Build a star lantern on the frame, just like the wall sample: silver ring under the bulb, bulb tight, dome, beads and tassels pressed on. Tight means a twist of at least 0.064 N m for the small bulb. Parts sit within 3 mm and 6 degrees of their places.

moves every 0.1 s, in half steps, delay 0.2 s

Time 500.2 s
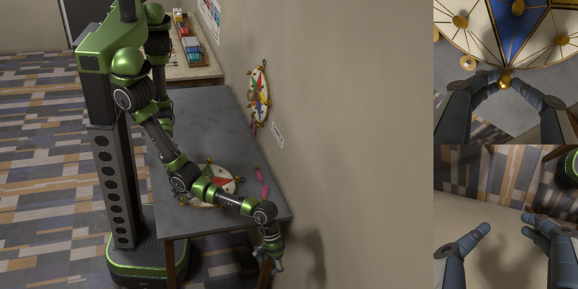C540 R561804435500600500446500584046t500468646i512531646m488531647e478753495 L472820526500600500580500440014t500516645i512485646m488484646e438770621

hold
Lt500490497i500509497m500508497
L498500501t500492497i500507497m500507497
L498502501
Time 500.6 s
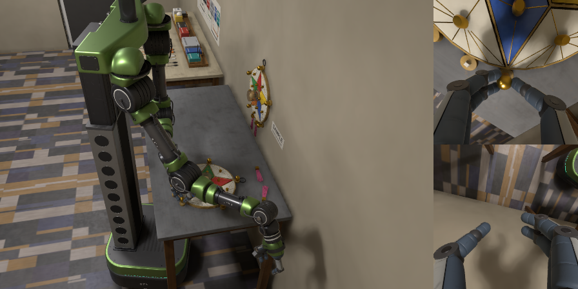C540 R561804435500600500446500584046t500468646i512531646m488531647e478753495 L472820526500600500580500440014t500516645i512485646m488485646e438770621

hold
Lm500507498
L498500501t500490497i500509498m500508498
Lt500489496i500510497m500509497
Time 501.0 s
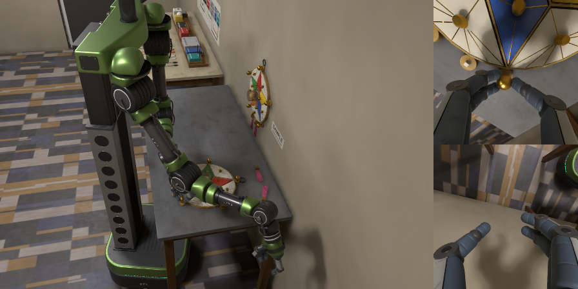C540 R561804435500600500446500584046t500468646i512531646m488531647e478753495 L472820526500600500580500440015t500516645i512485646m488484646e438770621

Lt500488495i500511496m500511496
L500502500
Lt500488496
L498500501
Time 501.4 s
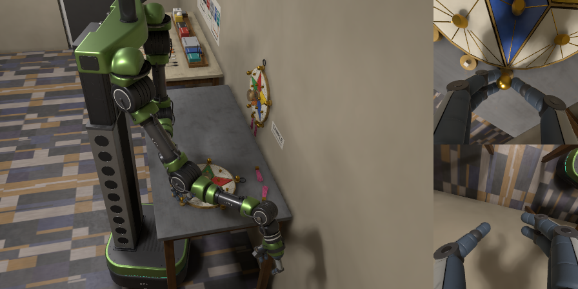C540 R561804435500600500446500584046t500468646i512531646m488531647e478753495 L472820526500600500580500440014t500515645i512485646m488484646e438770621

hold
hold
L498500501
L498502501
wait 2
